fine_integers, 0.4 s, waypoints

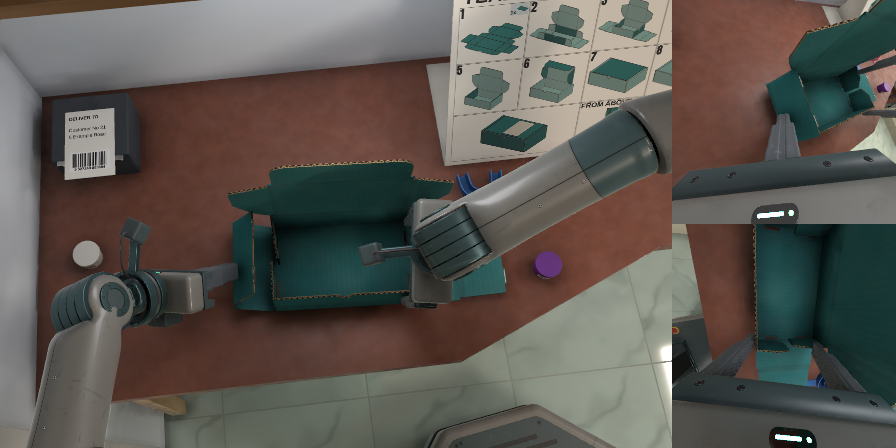R 507 188 64, 21 1 -98, 93 -30 20, 106. L 560 453 69, 25 -55 -80, -38 -81 44, 0. Base. Camera 254 375 1072, 32 -9 -94, -27 -96 0
50660,18815,6399,24316,17796,2708,10618,55983,45308,6909,25305,-4079,4763,0,0,0,0

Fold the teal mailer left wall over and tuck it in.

50606,18861,5402,24556,17987,2412,10520,55359,40423,8529,25536,-3995,4783,4178,0,-10,-3
